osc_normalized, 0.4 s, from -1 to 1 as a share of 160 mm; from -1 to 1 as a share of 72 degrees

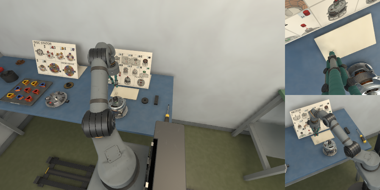R 296 -586 91, 0 -2 -100, -95 -32 0, 14. Base. Camera -46 93 816, 12 -64 -76, -98 -18 0

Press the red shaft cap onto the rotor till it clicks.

[-0.145, 0.374, 0.453, -0.007, 0.000, -0.123, 1.00, 0.000, 0.000, 0.000]
